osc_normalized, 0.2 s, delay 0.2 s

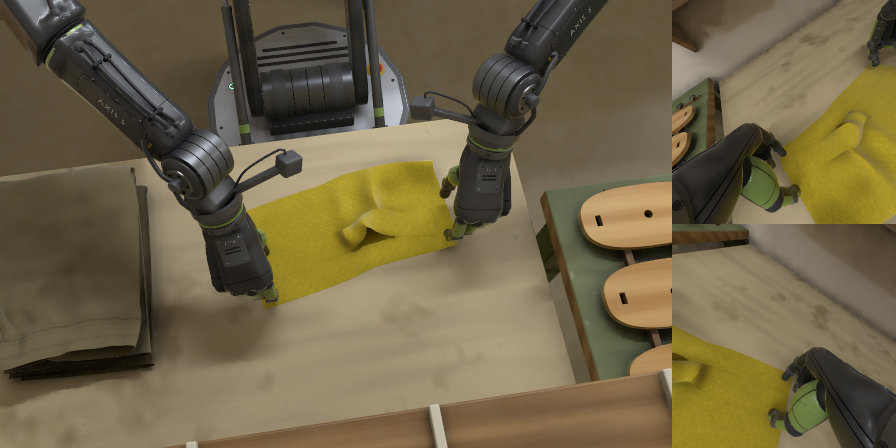R 622 -116 27, -15 16 -98, 99 9 -13, 28, tips 15 17 124, 15 77 125, 7 44 74, -10 40 66, -22 39 60. L 571 150 30, -15 -17 -97, -99 8 14, 28, tips 15 -17 124, 15 -77 125, 7 -43 75, -10 -40 66, -21 -40 59. Base. Camera 923 -66 931, -37 6 -93, 14 99 0

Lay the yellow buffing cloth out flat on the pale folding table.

[0.007, -0.002, -0.012, 0.000, 0.000, 0.000, 0.42, 0.000, 0.000, 0.000, 0.000, 0.000, 0.000, 0.000, 0.000, 0.000, 0.000, 0.000, 0.000, 0.000, 0.000, 0.000, 0.004, 0.006, -0.025, 0.000, 0.000, 0.000, 0.42, 0.000, 0.000, 0.000, 0.000, 0.000, 0.000, 0.000, 0.000, 0.000, 0.000, 0.000, 0.000, 0.000, 0.000, 0.000, 0.000, 0.000, 0.000]
